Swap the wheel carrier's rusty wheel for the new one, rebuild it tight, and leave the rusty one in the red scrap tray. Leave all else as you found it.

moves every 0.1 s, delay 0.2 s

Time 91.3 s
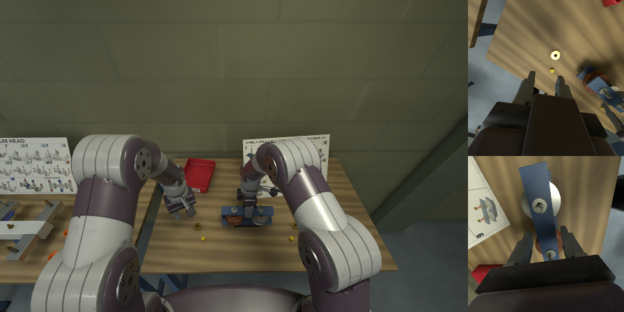C544 R516685355500600500500500400056e529573315 L455672341500600500588500547043e455557301

hold
hold
R501499500500500500460
R501499500500500500460
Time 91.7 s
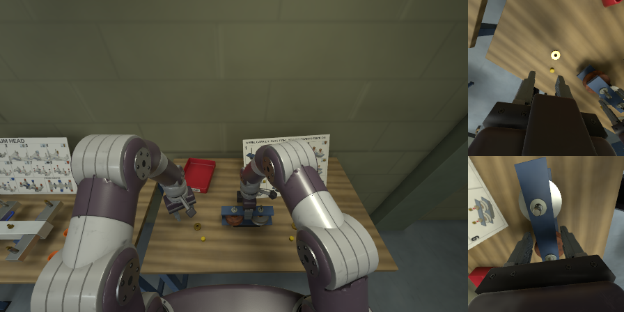C544 R516687354500600500500500400056e529573315 L455672341500600500588500547043e455557301

R500499499500500500460
R500499499500500500490
R500499499500500500490
R500499499500500500490
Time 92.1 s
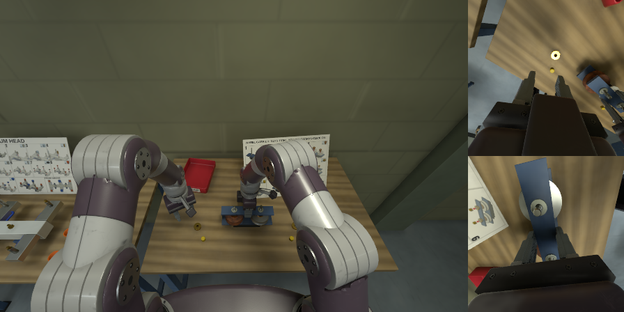C544 R516687355500600500500500400040e529573315 L455672341500600500588500547043e454557301

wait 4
R500493499
R500487499
R500480499
R500474499
R500472499
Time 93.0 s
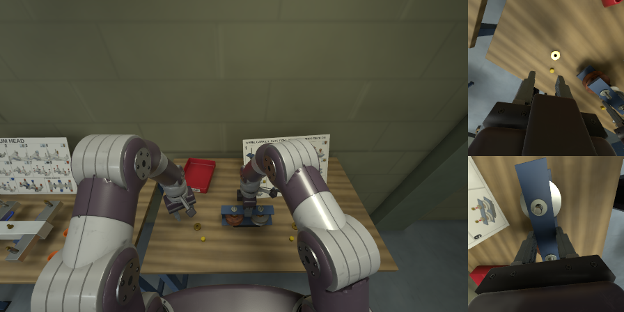C544 R516683354500600500500500400040e530570313 L455672341500600500588500547043e455557300

R500474499
R501479497
R501482495
R500487489
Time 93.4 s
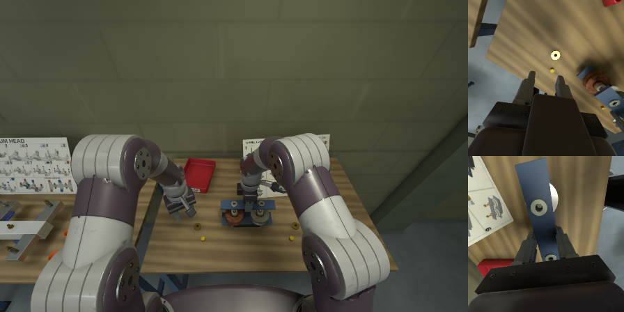C544 R516673354500600500500500400040e531564309 L455672341500600500588500547043e455557301

R500492484
R500498481
R501503479
R501506479
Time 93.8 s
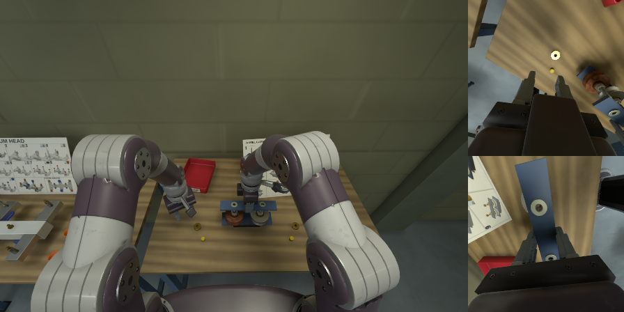C544 R516670349500600500500500400040e531561305 L455672341500600500588500547043e455557301

R500508479
R500510480
R501511481
R501511483
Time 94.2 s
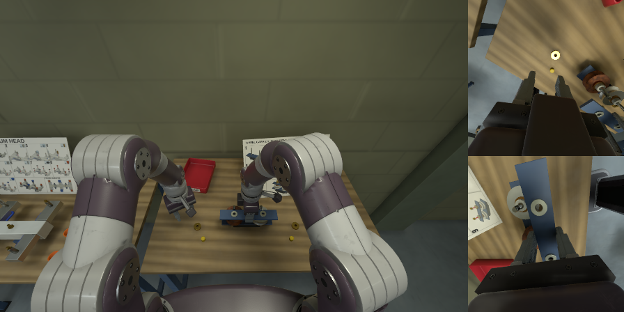C544 R516675340500600500500500400040e530560303 L455672341500600500588500547043e455557301

R500513483
R500514484
R501514484
R501514486
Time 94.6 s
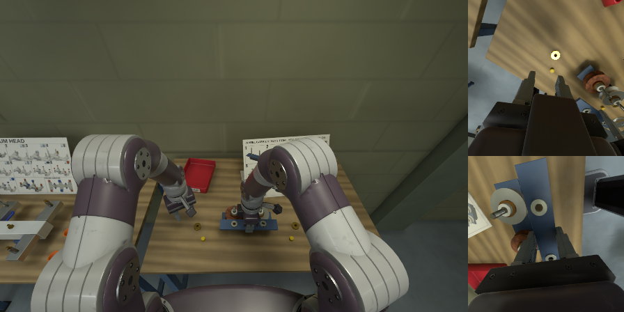C544 R516681334500600500500500400040e529562303 L455672341500600500588500547043e455557301

R501516486
R500517488
R500517489
R500516490
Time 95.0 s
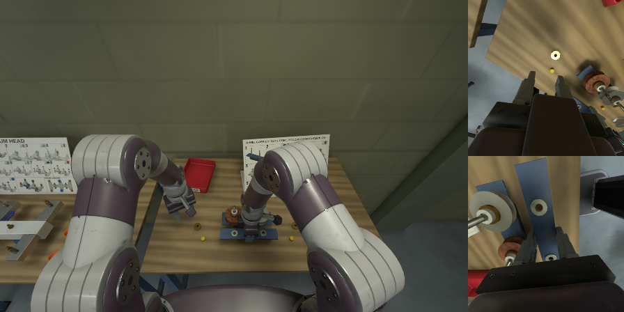C544 R516689328500600500500500400040e527567305 L455672341500600500588500547043e455557301

R501517490
R501518492
R501519493
R500519495
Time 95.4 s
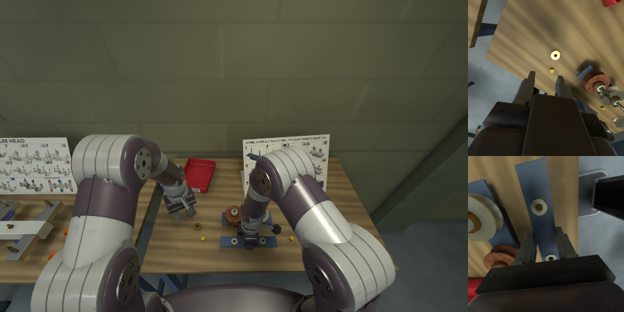C544 R516697325500600500500500400040e524573308 L455672341500600500588500547043e455557301

R500518495
R500516497
R501513498
R501509498
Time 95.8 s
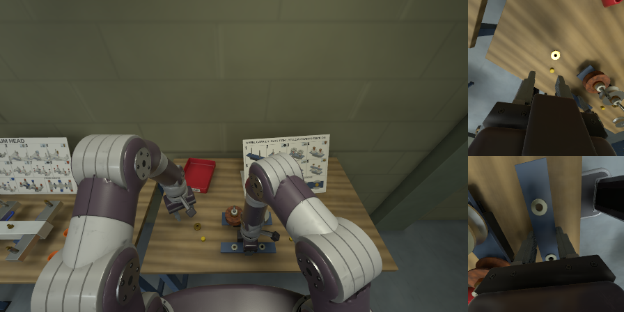C544 R516706323500600500500500400040e522580311 L455672341500600500588500547043e455557301

R500506498
R500504499e499507499 Le500500502
R500503500e500506499
Re500503499
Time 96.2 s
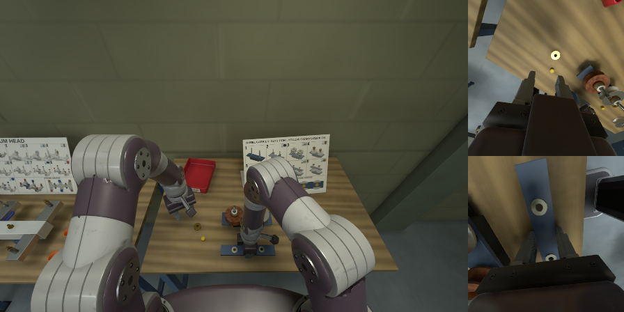C544 R516711323500600500500500400040e521584312 L455672341500600500588500547043e455557301

hold
hold
hold
R501499499
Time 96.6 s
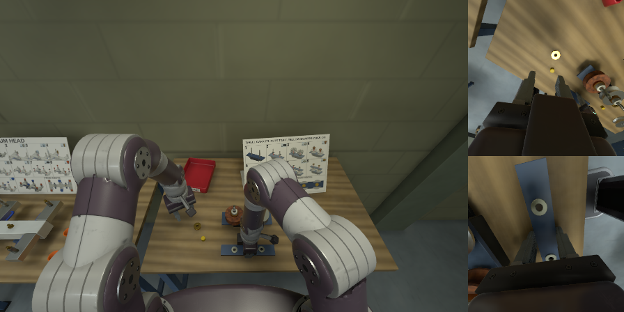C544 R516710324500600500500500400040e521584312 L455672341500600500588500547043e455557301

R501500499500500500516
hold
hold
hold
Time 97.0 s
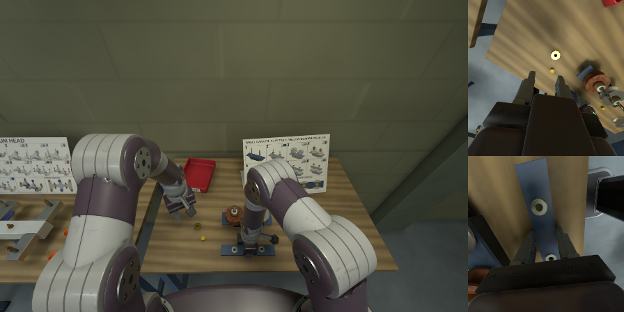C544 R516710324500600500500500400056e522584312 L455672341500600500588500547043e455557301

L501499499
L504498500500503500500
R500498499 L511496502500507500500
R500492499 L526496506500511500500
R501485499501501500496 L541497510500512500500
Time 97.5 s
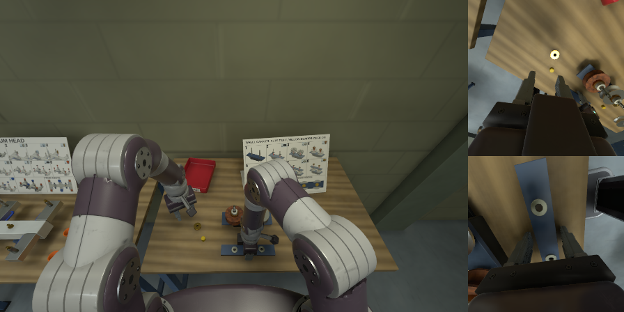C544 R516710324500600500500500400056e522584312 L457671342500600500590500543043e456557301

R507474500501507500500 L551499513500512500500
R514465501500513500500 L554500514500512500500
R525461502499516500500 L554502514501511499500
R536463503499517500500 L554503514501511499500
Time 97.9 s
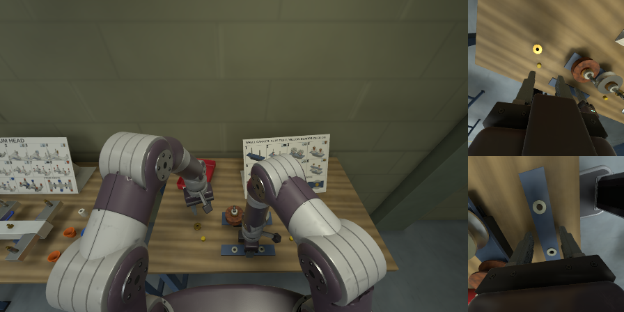C544 R519700324500600501491501400052e525575309 L476671347499600499597501526043e466560304

R543466504500516499500 L552504514500512499500
R547470504500515499500 L547505513500513499500
R549474505500515499500 L532505508500511499500
R550477504499515499500 L516503504501508499500
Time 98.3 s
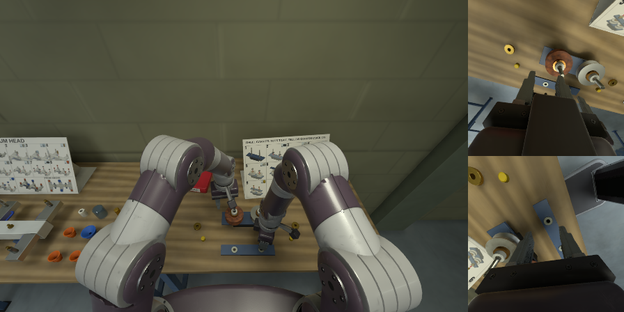C544 R535686326499600501468500405052e539563303 L497673353499600499600501509043e477566308

R551478504499514499500 L505501501501505499500
R551480504500515499500
R552482505500516499500
R550484504499517498500
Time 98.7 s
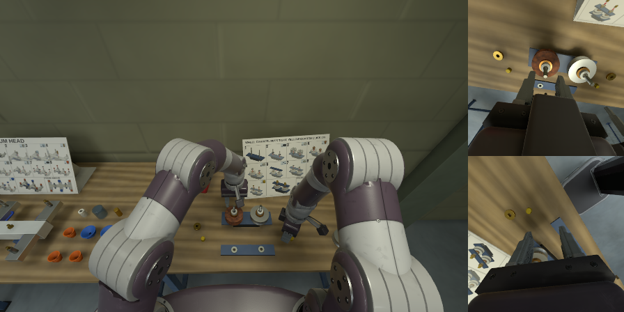C544 R556677328499600501449500414052e553557298 L501674354500600500600500501043e479568309

R542487504499517498500
R532490503500517499500
R519494501500514499500
R508497500500510499500
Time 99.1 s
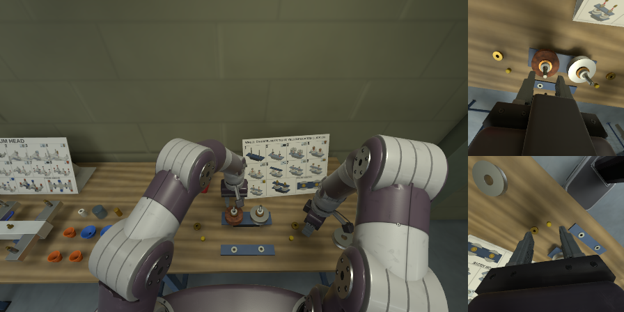C544 R573672329499600500430499429052e561555295 L501674354500600500600500501043e479568309

R502498499
hold
hold
hold
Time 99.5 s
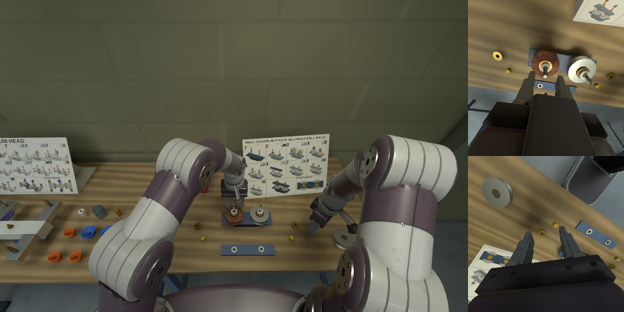C544 R576671330500600500424500436052e562555295 L501674354500600500600500501043e479568309

hold
hold
R498499499 L498499499
L497499499
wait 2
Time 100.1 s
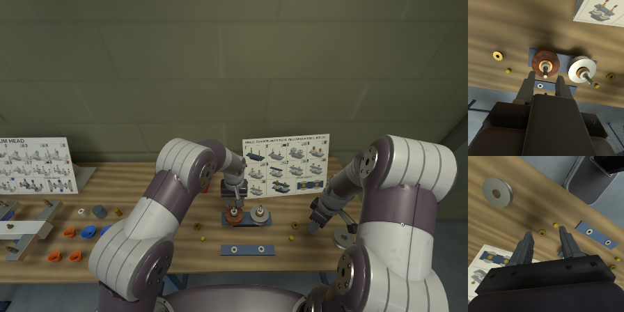C544 R576671330500600500424500435052e562555295 L501674354500600500600500501043e479568309

hold
L500507499
L500515499
L499523499
L499526499
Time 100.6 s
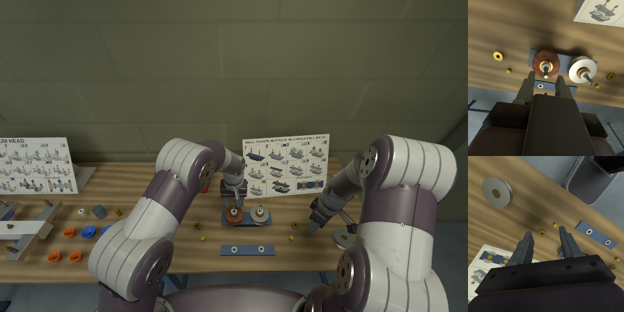C544 R576671330500600500424500435052e562555295 L501676354500600500600500501043e480570311

L499525498
L500520498
L500512499
L499505499
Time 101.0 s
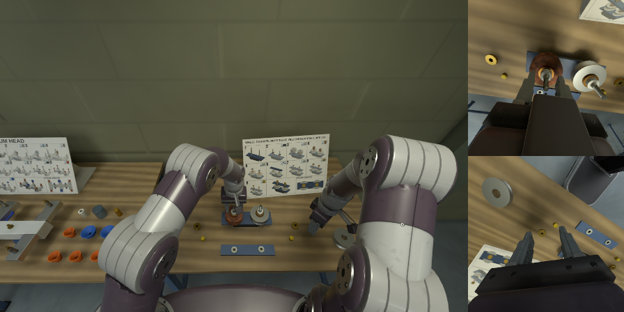C544 R576671330500600500424500435052e562555295 L501687354500600500600500501043e481577314

L499501499
hold
hold
L499499499500500499460
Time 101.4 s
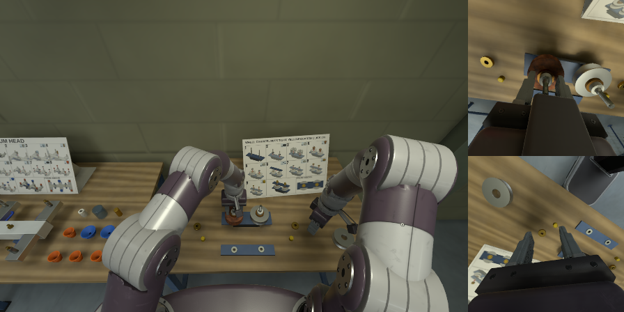C544 R576671330500600500424500435052e562555295 L501689354500600500600500501043e482578315

L499499499500500499460
L499499499500500500462
hold
hold
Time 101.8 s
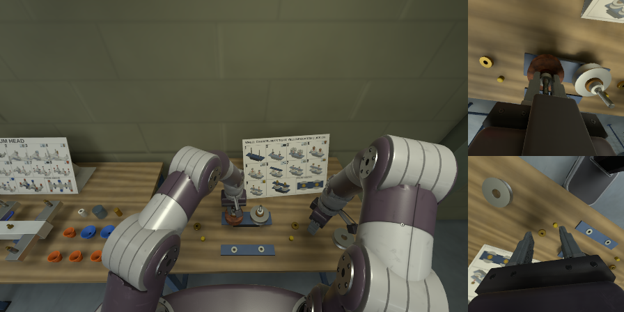C544 R576671330500600500424500435052e562555295 L501689354500600500600500501025e481578315

hold
R490499502 L499487499
R478498506 L499474499
R464498510 L499464499
R454498514 L497462498
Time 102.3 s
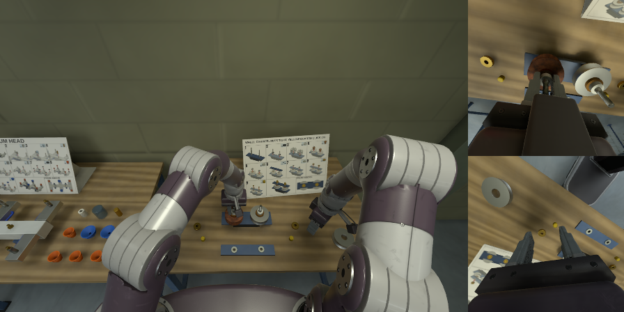C544 R573671330500600500424500435052e560555295 L500686354500600500600500501025e480574313

R448498516 L492470496500504500500
R446498517 L484482493500508500500
R445499516 L470497487499510500500
R445499517 L458508482499511501500
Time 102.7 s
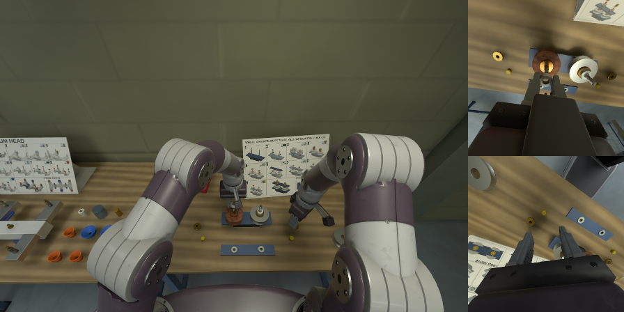C544 R555671337501600500424501436052e549555299 L499673353500600501600500497025e477566308

R445499517 L452516480500510501500
R445500516 L452521480501509501500
R446501516 L453526480500509501500
R447501517 L454530480500508501500
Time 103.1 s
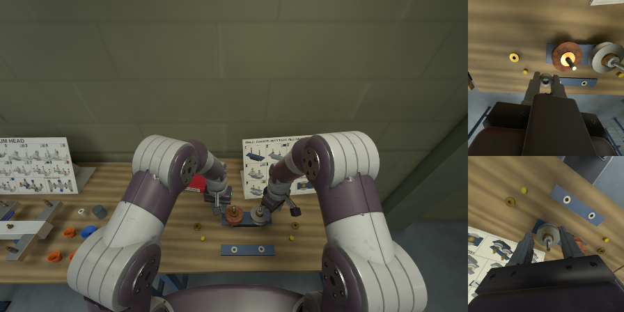C544 R533671344501600500424501436052e538558303 L482677346501600500598499482025e468564307

R448502516 L456533481500508501500
R451504515 L459535482501508501500
R462506511 L463539484501509501500
R476506507 L469541486501509501500
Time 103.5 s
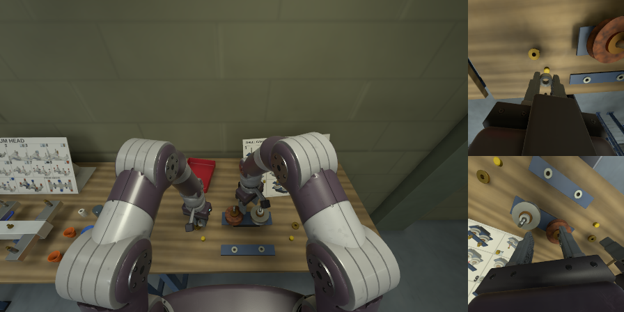C544 R511672351501600500424501436052e527564308 L464690338501600499595499470025e459570311

R489504504 L480537490500508501500
L490529494501506501500
L497520498
L500512499
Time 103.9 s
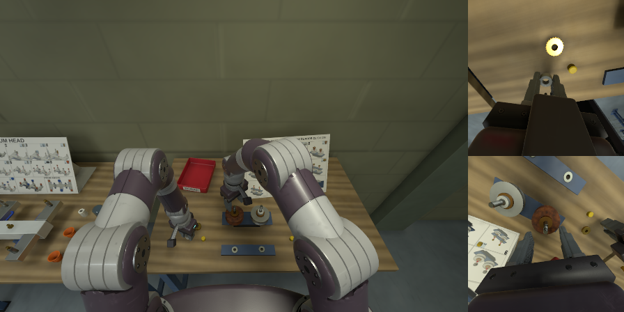C544 R502674355501600500424501436052e523568309 L453706333501600499591499459025e453582317

hold
R500499499 L500501499500501500500
hold
hold
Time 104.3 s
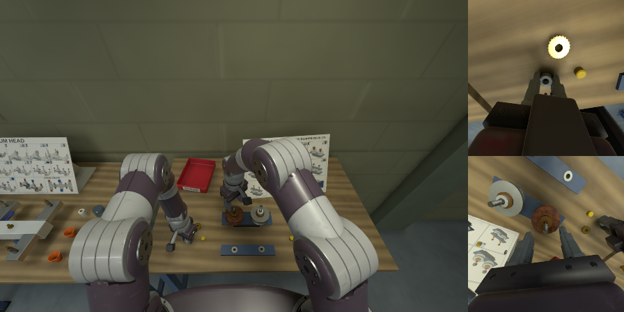C544 R502674355500600500424500435052e523568310 L452710334500600500591500457025e453584319

hold
hold
R501499499
R502499499
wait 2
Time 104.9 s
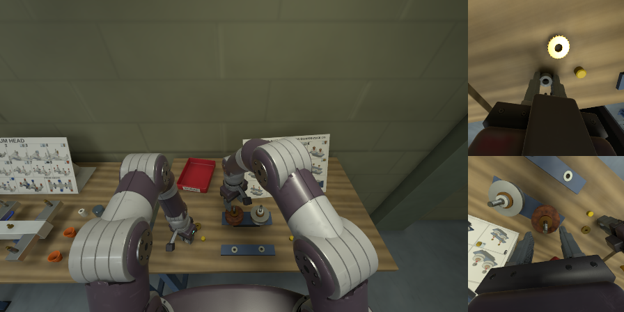C544 R502674355500600500424500435052e523568310 L452710334501600500590500457025e452584319

hold
L500499499
hold
hold
hold
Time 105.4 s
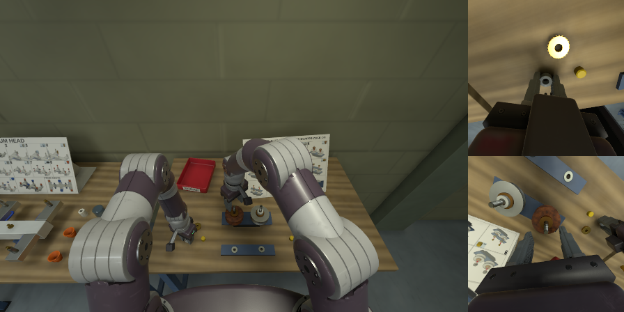C544 R503674355500600500424500435052e523568309 L452710333500600500590500457025e453584319

R500508499 L501499499500500500517
R500518499
R501526499
R501530499 L500498500
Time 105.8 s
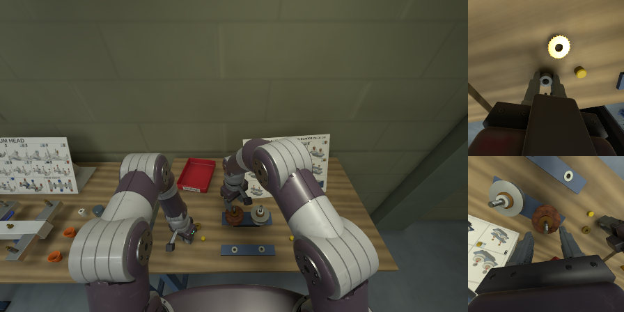C544 R502676355500600500424500435052e523570311 L452710333500600500590500457042e453584319

R501529499 L500492499
R501523499 L501484499500500500540
R501514499 L501470499500500500540
R501506499500500501460 L501458498500500500522
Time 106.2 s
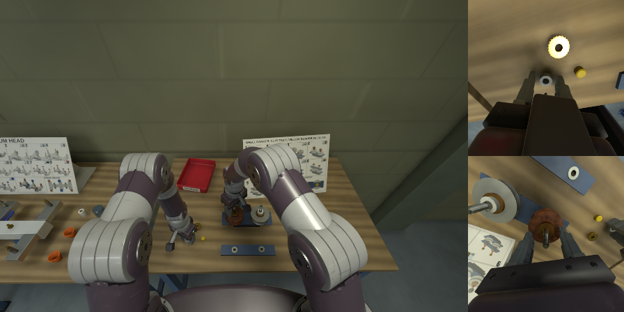C544 R503688355501600500424500435052e521577315 L452708333501600500590500457056e453581317

R500501498500500501460 L501451498
R501499499500500500465 L501449499
L500450499
L500454499
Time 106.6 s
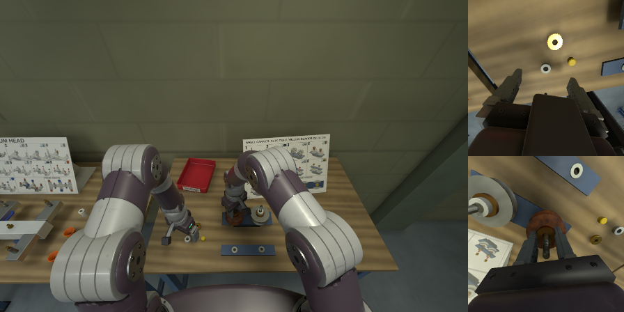C544 R503691355500600500424500435035e521579316 L452691333500600501590500457094e453566307

L501464499
L501475499
L501487499
hold
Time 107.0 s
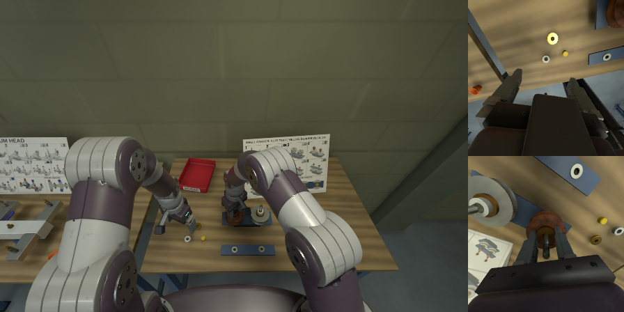C544 R503691355500600500424500435035e521579316 L452674334500600501590500457094e453555297

hold
hold
hold
hold
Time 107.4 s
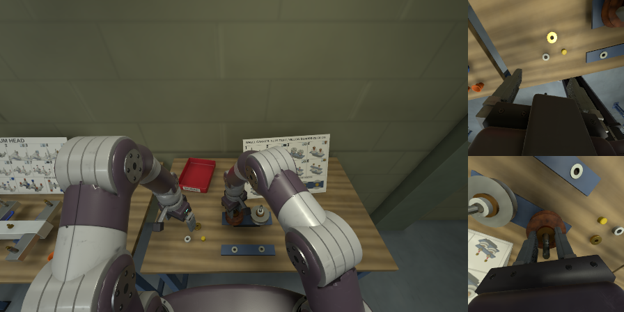C544 R503691355500600499424500435035e521579316 L452672333500600500590500457094e453555297

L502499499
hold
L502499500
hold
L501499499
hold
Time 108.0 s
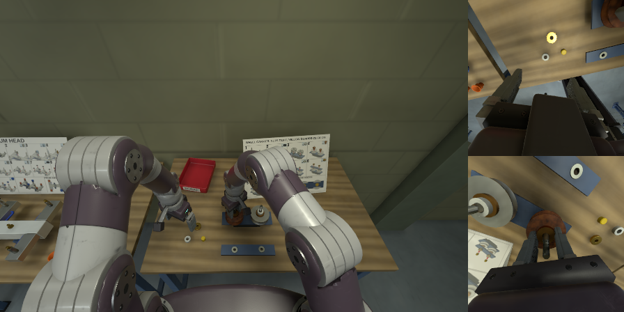C544 R503691355500600499424500435035e521579316 L453672334500600500590500457094e453555297

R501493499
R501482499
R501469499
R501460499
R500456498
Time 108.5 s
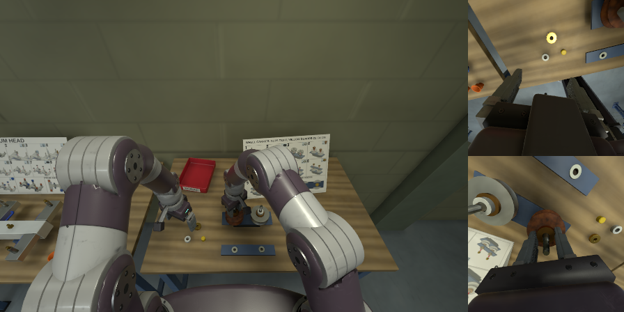C544 R503686355500600500424500435036e522574313 L453672333500600500590500457094e454555297

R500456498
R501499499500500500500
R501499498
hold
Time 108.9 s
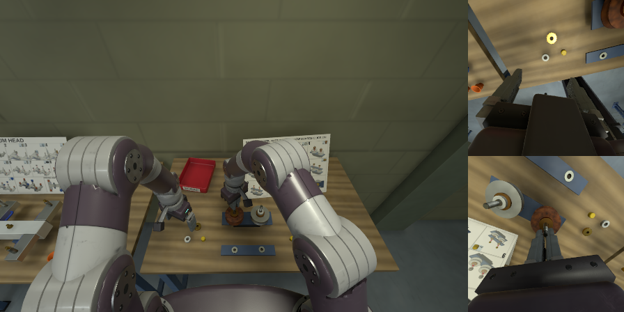C545 R503677353500600499424499435009e523569309 L453672333500600500590499457094e454555295

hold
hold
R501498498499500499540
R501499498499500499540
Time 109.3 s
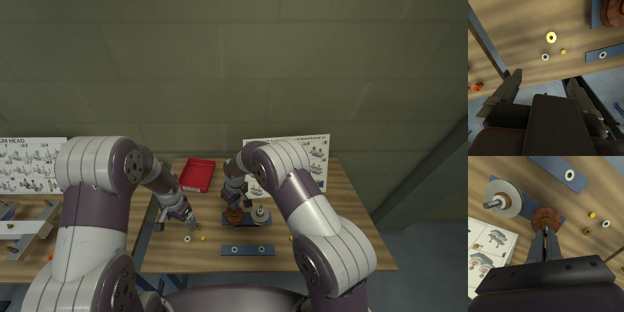C544 R503677355500600501424500435009e523569310 L453672333500600500590500457094e453555297

R501500498499500500525
R501507498
R501514499
R500522499
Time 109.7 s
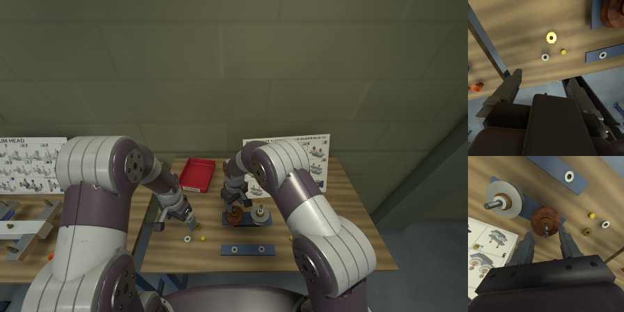C544 R503677354500600500424500435052e523570311 L453672333500600500590500457094e453555297

R500525499
R500524498
R501519498
R501511499
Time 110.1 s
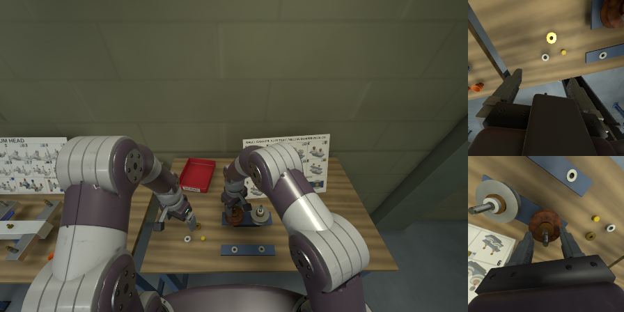C544 R503687354500600499424499435052e521576315 L453672333500600500590500457094e453555297

R501505499
hold
hold
hold
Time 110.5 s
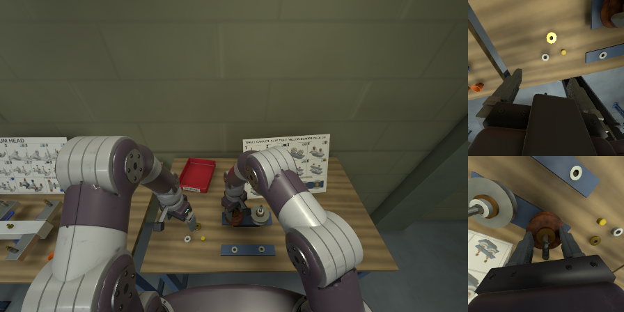C544 R503691354500600499424499435052e521579316 L453672333500600500590500457094e453555297

R500499499500500500460
R500499499500500500460
R501499500500500500463
R500499499
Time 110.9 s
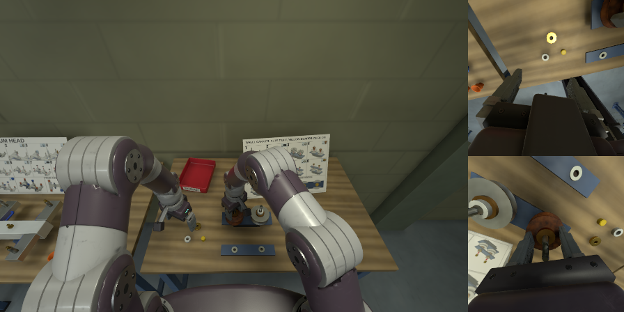C544 R503691354500600499424500435035e520579316 L453672333500600500590500457094e453555297

hold
hold
R500487499 L500500500
R500474499
R500463499 L500499500
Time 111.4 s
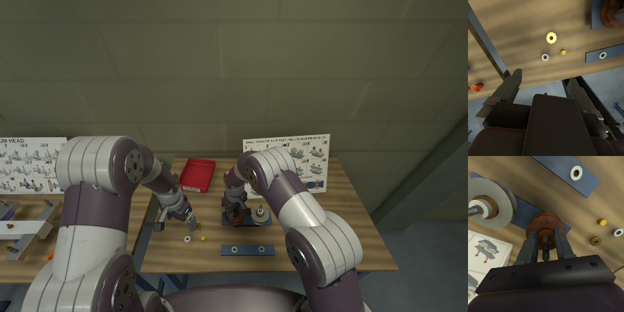C544 R503690354500600499424500435035e521578315 L453672333500600500590500457094e453555297

R500458499
R500454500 L501499499
R501456499 L502499499
R507464498 L510499503
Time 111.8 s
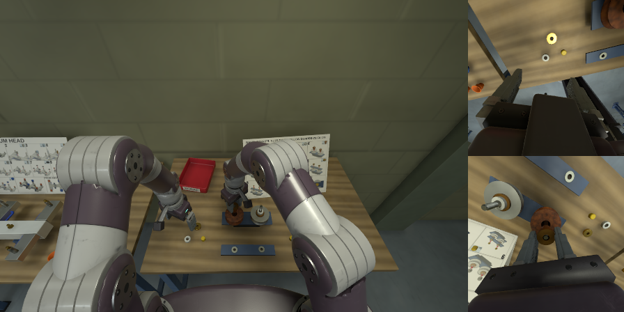C544 R503673354500600499424500435035e523567309 L453672334500600500590500457094e453555297

R516474497 L520499507
R532484494 L533499512501500500500
R545491492 L544499517503500499500
R553498490 L551499520506501497500
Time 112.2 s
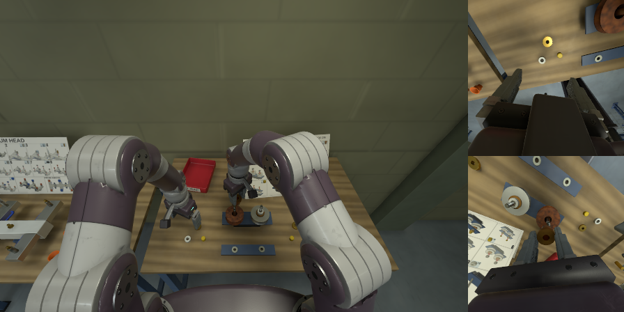C544 R510662353500600499424499435035e530560304 L461672337500600500590500457094e458556299

R555503489 L553498521508500495500
R555507489 L553498522508500495500
R554509489 L552499522509500495500
R554511489 L551501522510500494500
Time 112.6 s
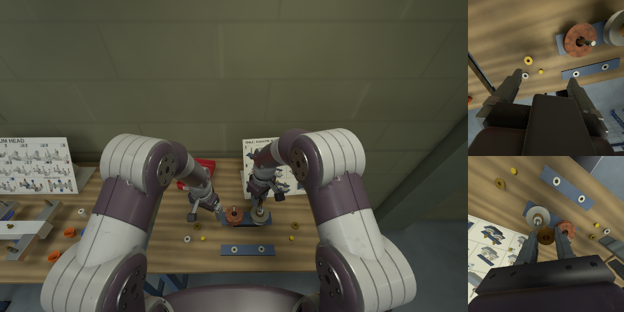C544 R531663349499600499424499435035e540556302 L481672346504599509590501457094e467559301

R554512489 L547501520510500494500
R554512489500500498500 L534501514509501495500
R553513489 L519502507508501495500
R552514489 L507501502
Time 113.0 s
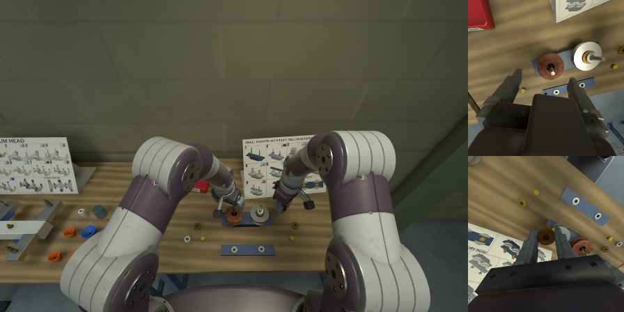C544 R553669345499600499424499435035e550557302 L500673355510597522590501456094e475562302

R552514488
R552515488
R552515490
R553516490
